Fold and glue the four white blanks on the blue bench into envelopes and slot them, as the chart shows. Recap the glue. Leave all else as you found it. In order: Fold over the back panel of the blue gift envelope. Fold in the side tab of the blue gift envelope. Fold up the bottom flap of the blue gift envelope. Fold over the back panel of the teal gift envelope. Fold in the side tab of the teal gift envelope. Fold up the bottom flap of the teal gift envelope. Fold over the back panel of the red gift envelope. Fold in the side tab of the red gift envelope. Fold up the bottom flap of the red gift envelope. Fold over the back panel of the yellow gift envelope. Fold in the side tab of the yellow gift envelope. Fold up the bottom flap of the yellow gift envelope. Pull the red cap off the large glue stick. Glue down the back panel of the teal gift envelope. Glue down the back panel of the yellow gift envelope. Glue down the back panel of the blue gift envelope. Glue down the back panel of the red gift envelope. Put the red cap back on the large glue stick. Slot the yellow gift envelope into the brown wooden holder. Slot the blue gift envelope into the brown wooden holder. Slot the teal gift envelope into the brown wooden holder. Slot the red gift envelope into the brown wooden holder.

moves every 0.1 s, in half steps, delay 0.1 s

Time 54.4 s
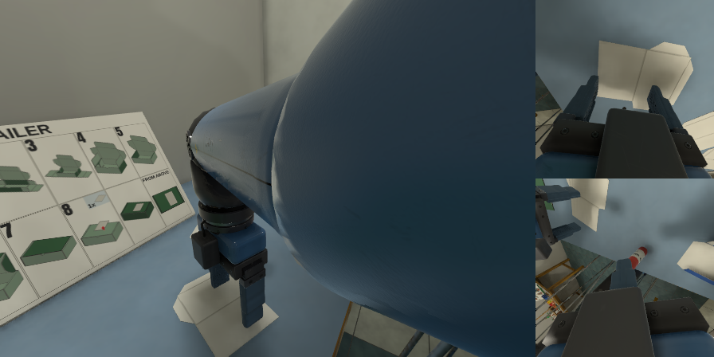C520 R520551358484584448525555580000e591495336 L488572317500600499436501577076e521493247

hold
hold
L500506500507500493500
L500510498517500485500
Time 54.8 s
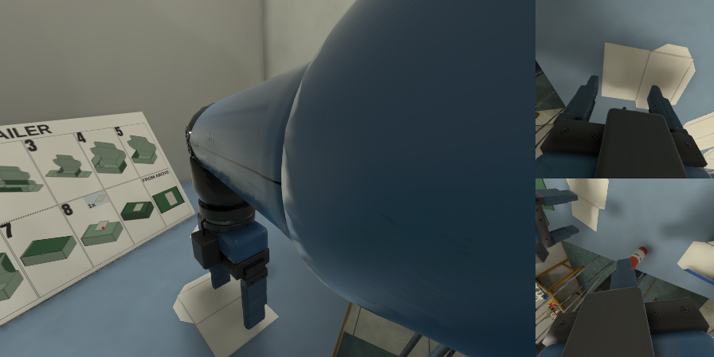C520 R520551358484584448525555580000e591495336 L488572317501600500436501577076e522493246

L502510498519500483500
L504508501519500483500
L502508500520500481500
L502510498519500483500
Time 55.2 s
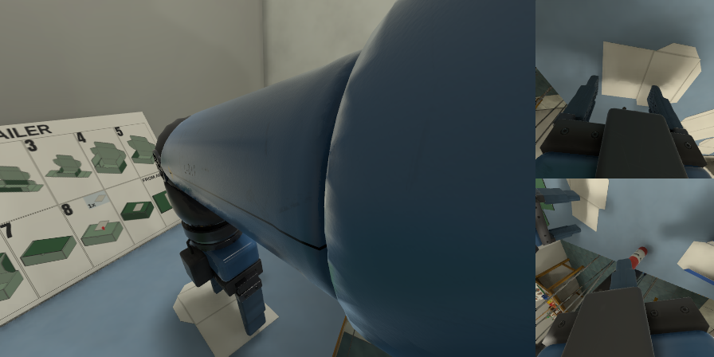C520 R520551358484584448525555580000e591495336 L489574317512598512436498577076e525492246

L502516498512500490500
L502522500
L500520500
L500514500
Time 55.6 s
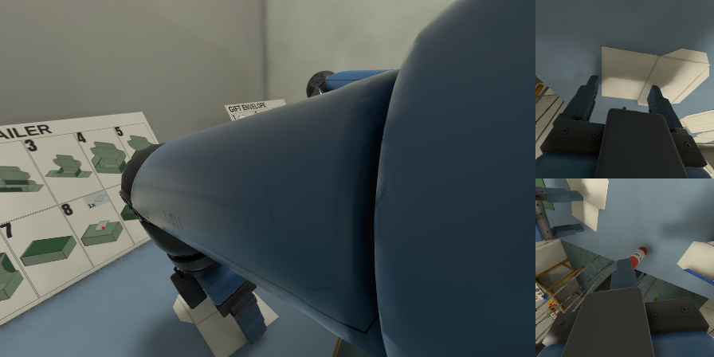C520 R520551358484584448525555580000e591495336 L489578317521595521436497577076e527492248

L495508503
L492506509
L492506511
L489506514
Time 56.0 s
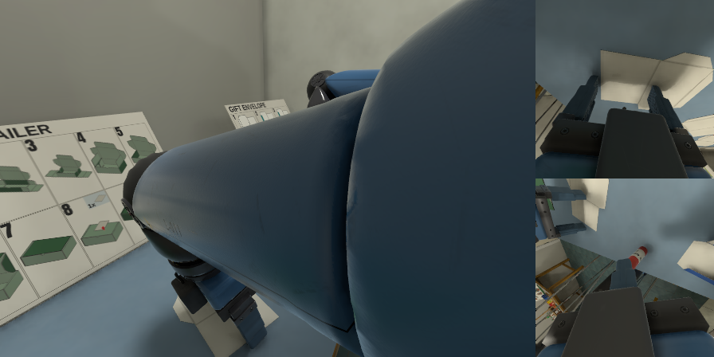C520 R520551357484584448525555580000e591494336 L489579317521596520436498577078e526493250

L491518513500500500500
L494528511498500500500
L495528507498500500500
L497528506
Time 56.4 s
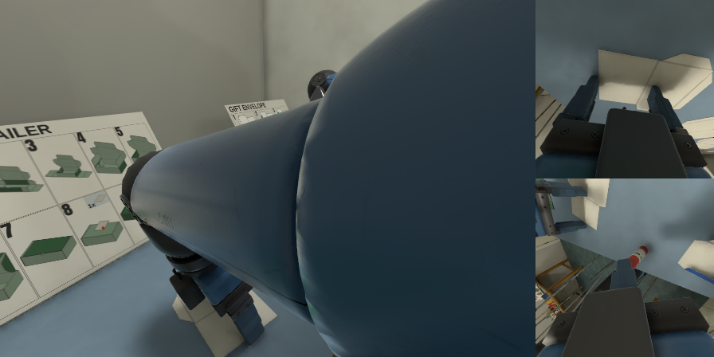C520 R521551357484584448525554580000e591494336 L488579318522596519436500577077e524493251

hold
hold
L497528506500500498497
hold
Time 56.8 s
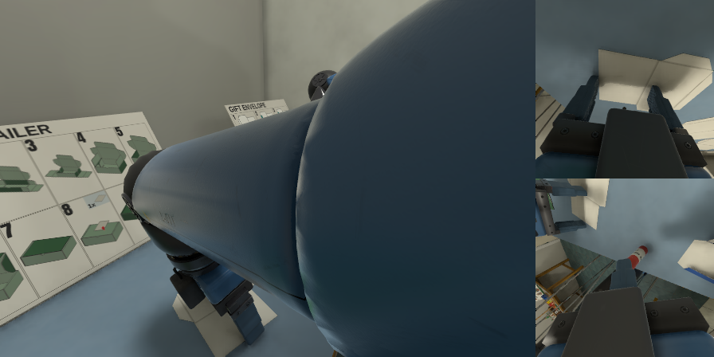C520 R521551357484584448525554580000e591494336 L488579318522596518436500577077e524493251

hold
hold
hold
L499528504
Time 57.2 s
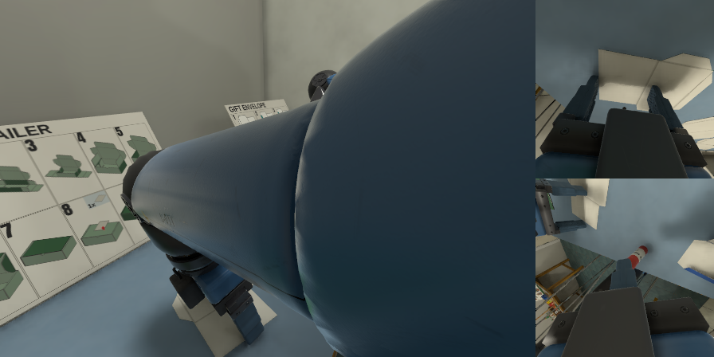C520 R521551357483584448525554580000e591494336 L488579318522596519436500576076e524493252

hold
hold
L499528504498500498500
L499526504495500495500
L497526504493500493500
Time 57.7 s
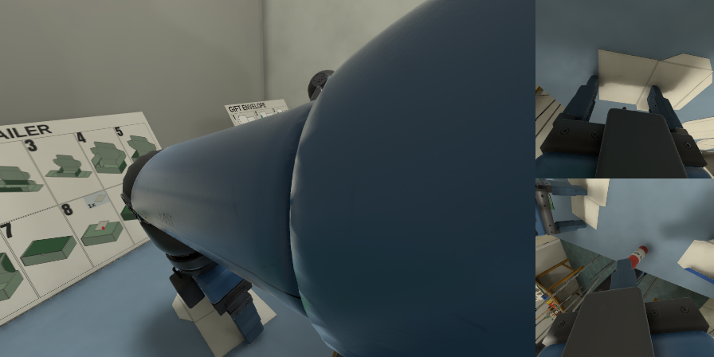C520 R521551357483584448525554580000e591495336 L488579318523596518435501576076e523493252

L498524502493502493500
L498524502493502493500
L497524504491500492500
L497524504489500492500
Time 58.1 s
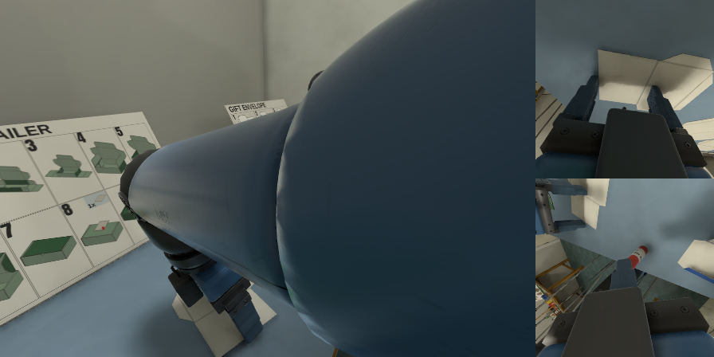C520 R521551357484584448525554580000e591495336 L488579318524596517436502577076e523494252

L497522504490500490500
L497522504488500490500
L497520504486500489500
L497518504483500484500
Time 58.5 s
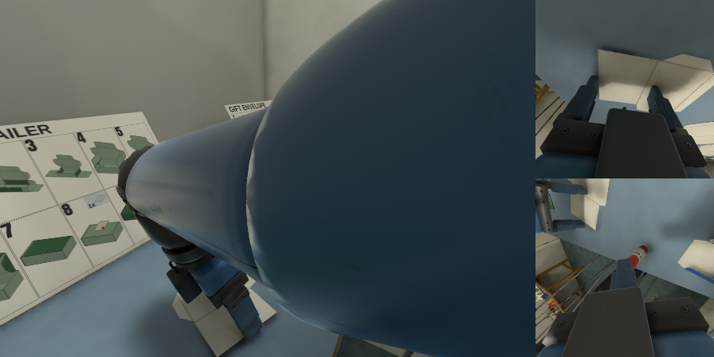C520 R521551357484584448525554580000e591495336 L488578318528595512436509576076e520494255

L495514503481500482500
L495512505481500482500
L495512505481500484500
L495514503484500489500
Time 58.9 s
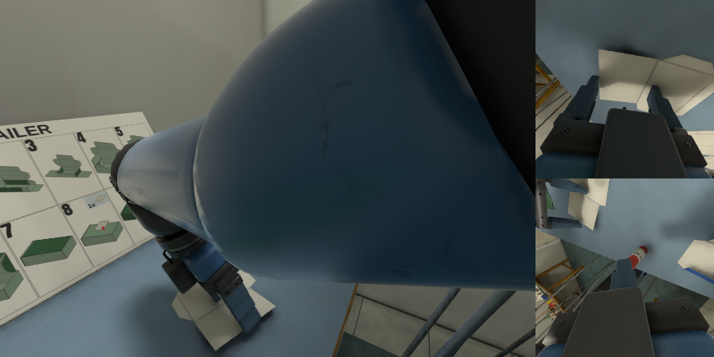C520 R521551357484584448525554580000e591495336 L487577319537593502438523575072e515495261

hold
hold
hold
L500504500
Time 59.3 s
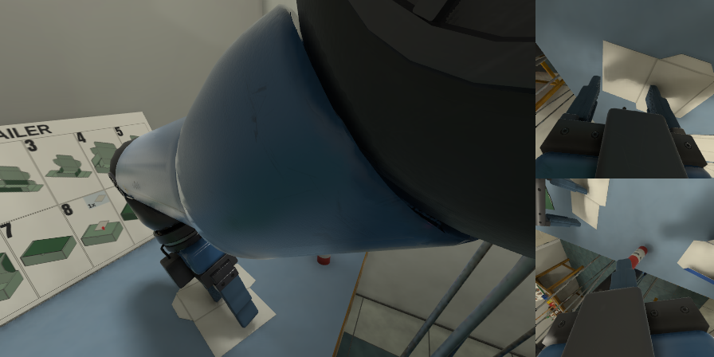C520 R521551357484584448525555580000e591495336 L487576319538593500438526574071e514495262

L500492500
L500490500
L500494498498500498500
L502498498
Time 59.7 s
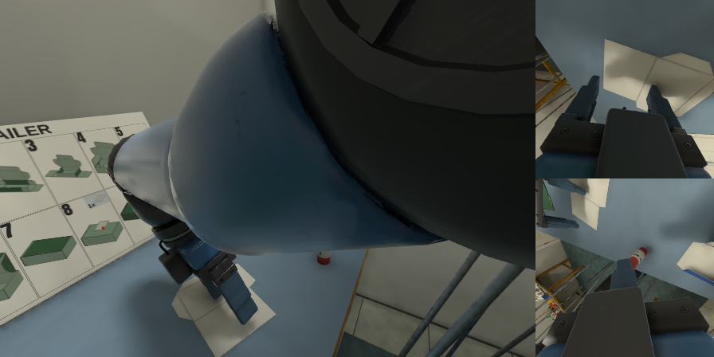C520 R520551358484584448525555580000e591495336 L487575319539592498438528574074e514495262

hold
hold
hold
L503498494507500505503
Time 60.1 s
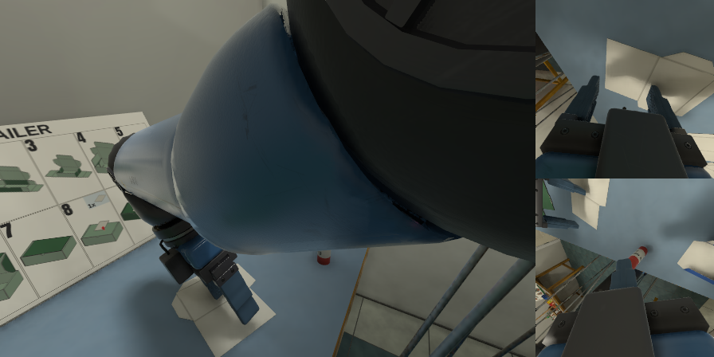C520 R520551358484584448525555580000e591495336 L487575319539592498438528574074e514495262

L510496488512500514500
L513508486507502538500
L510520490500504563500
L507518493499504561500
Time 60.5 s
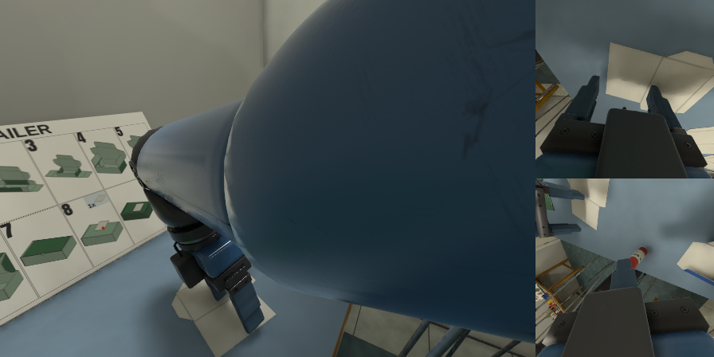C520 R520551358484584448525555580000e591495336 L489577316512599502435507576077e521493250

L502508498502502533500
hold
L498500502500500502500
hold
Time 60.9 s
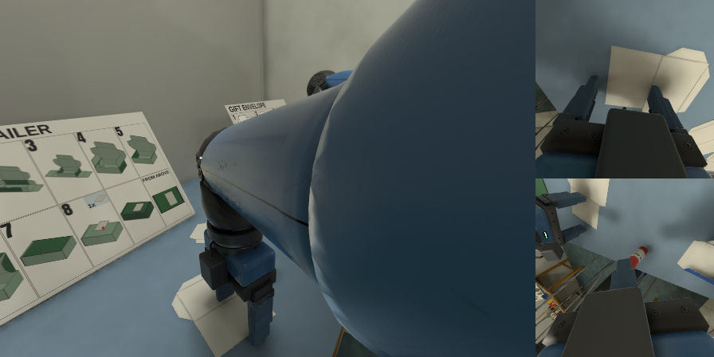C520 R520551358484584448525555580000e591495336 L489577316497600502435497576077e521492245

hold
hold
hold
L497498504508502491500
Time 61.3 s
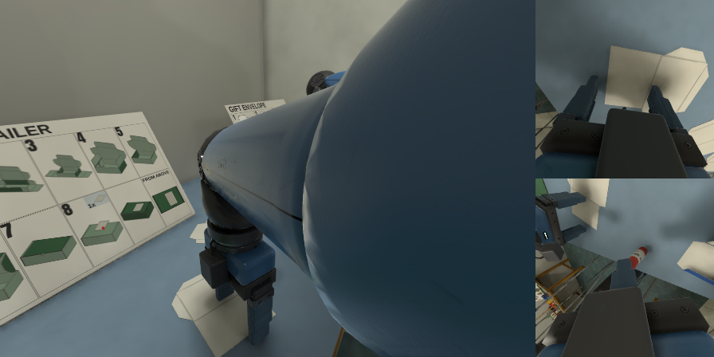C520 R520551358484584448525555580000e591495336 L489577316497600502436496576077e521492245

L495498505516502483500
L495496505516502479500
L497496506516502479500
L499496506518502481500
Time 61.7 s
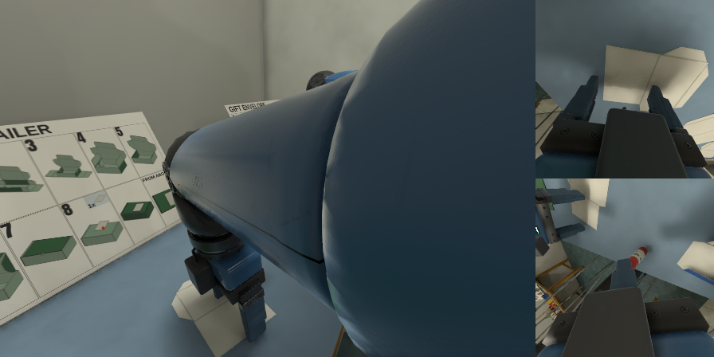C520 R520551358484584448525555580000e591495336 L488577317512598514436497577077e525492247

L499496504516500483500
L498502502508500489500
L498510502
L500514500
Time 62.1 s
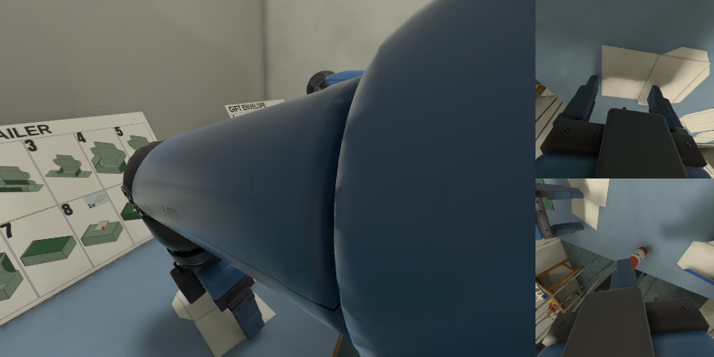C520 R520551358484584448525555580000e591495336 L488577318520596521436497577077e526493249

L502514500
L499508504
L495504507
L492504511502500500500
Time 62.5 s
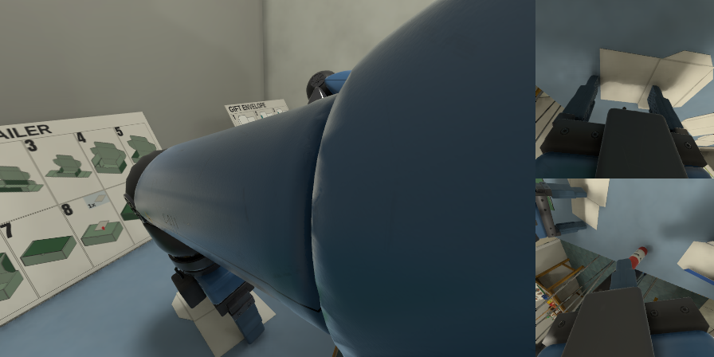C520 R520551358484584448525555580000e591494336 L488579318521596520436498577078e525493250

L490506512
L492516511500500500500
L497528506
L497528506502500500500
